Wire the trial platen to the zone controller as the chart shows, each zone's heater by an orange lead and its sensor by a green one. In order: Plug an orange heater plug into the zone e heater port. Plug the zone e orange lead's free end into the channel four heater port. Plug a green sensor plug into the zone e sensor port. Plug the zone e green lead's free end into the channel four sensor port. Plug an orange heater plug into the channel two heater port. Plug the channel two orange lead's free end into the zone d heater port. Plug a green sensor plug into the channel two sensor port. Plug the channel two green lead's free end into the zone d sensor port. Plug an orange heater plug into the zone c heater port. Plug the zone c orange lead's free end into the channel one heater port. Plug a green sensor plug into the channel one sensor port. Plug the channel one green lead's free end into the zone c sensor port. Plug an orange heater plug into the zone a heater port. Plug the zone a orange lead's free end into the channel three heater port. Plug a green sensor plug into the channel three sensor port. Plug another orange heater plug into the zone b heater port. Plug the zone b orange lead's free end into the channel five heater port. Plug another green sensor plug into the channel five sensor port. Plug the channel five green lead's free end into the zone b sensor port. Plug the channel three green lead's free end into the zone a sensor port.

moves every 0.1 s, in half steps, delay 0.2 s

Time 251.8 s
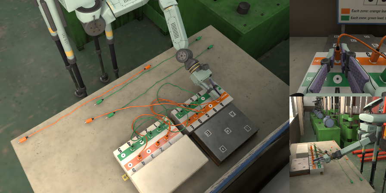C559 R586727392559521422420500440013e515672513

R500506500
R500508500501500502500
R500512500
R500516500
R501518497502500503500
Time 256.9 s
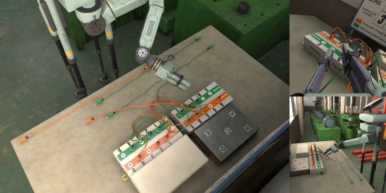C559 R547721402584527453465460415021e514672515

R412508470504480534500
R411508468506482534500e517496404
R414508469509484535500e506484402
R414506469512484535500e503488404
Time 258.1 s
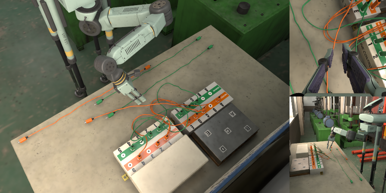C559 R492725385550586492525476406021e519670462

R406500472504488538500e487518448
R404502473501488538500e492530452
R404502473497488538500e494532458
R407504473494488538500e496536466
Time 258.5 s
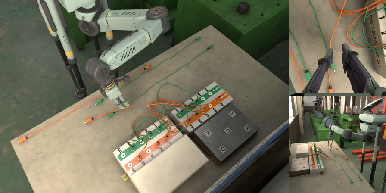C559 R473725380527596499538488408021e515669451

R410504474492490539500e498540472
R410508474491490537500e500544476
R411514476490492536500e499546477
R422522478490494528500e497552478
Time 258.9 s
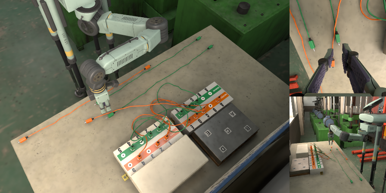C559 R453725374500600496547497412021e514676443

R440528483491496518500e497554478
R463528489495498511500
R485522496
R496514501
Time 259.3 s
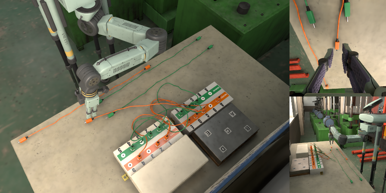C559 R438730370483598490551500414021e513687437

hold
hold
hold
hold
R499506498
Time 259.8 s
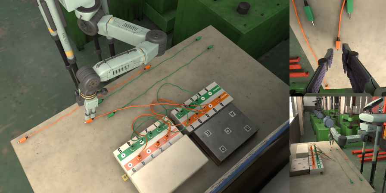C559 R437732370482598490551500414021e513689437

R501516497
R502530499499504498500
R502540499499508498500
R502546499
R500544500500504500500
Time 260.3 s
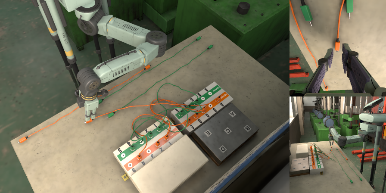C559 R437736369482598490550500413021e513691436

R500534500e502512503
R498520501
R500508500
hold
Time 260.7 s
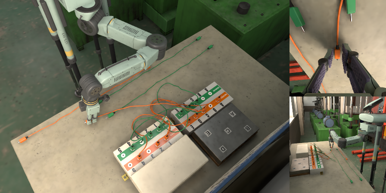C559 R437744369482598490547500412021e513696437

hold
hold
R500500500500500500479
hold
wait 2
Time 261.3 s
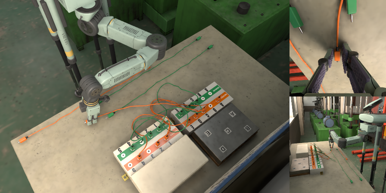C559 R437745369482598490547500412021e513696437

hold
hold
hold
hold
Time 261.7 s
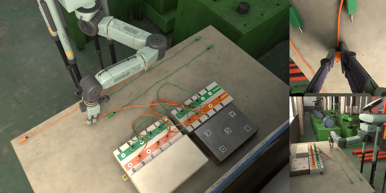C559 R437746369482598490547500412013e513696437

hold
hold
R500490500
R503480498
R513468494498506494500
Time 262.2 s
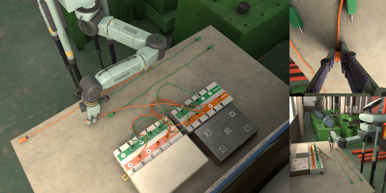C559 R437745369482598490547500412013e513696437

R525462490495514486500
R534464486494522480500
R539470483493526476500
R543474481492528474500e493456497
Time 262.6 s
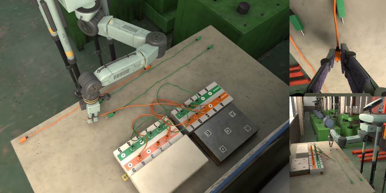C559 R440738368487599489541495409013e513692436

R544476480492528474500
R545480481492528474500
R547484483494528473500
R545484484493526476500
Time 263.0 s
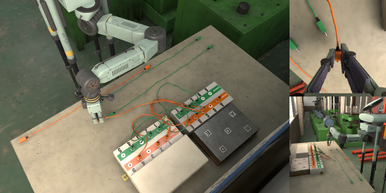C559 R449733364503599484519484403013e512684436

R547484483492528474500
R547486483492528474500
R545488484492528474500e503476519
R547488483492528474500e506476523
